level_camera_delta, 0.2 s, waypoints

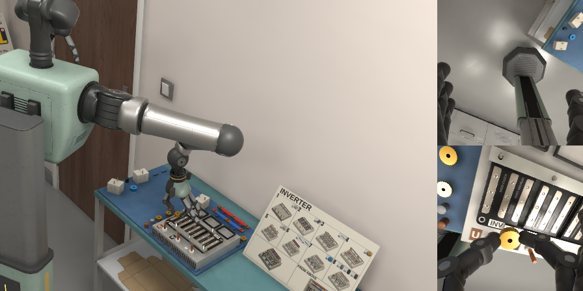R 1 1118 1448, 10 99 -5, 93 -11 -35, 17, tips 0 -19 144, 23 81 144, 0 16 146, -23 88 141. L -524 692 1795, 0 100 0, 94 0 -33, 126, tips 0 76 145, 23 -74 147, 0 -74 147, -23 -74 147. Base. Camera 1239, 7 49 87, 99 -14 0

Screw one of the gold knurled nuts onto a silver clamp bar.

R500504488500476500485t500524489i500500500m500465480r500502499 L500501499500500500500 B500500500
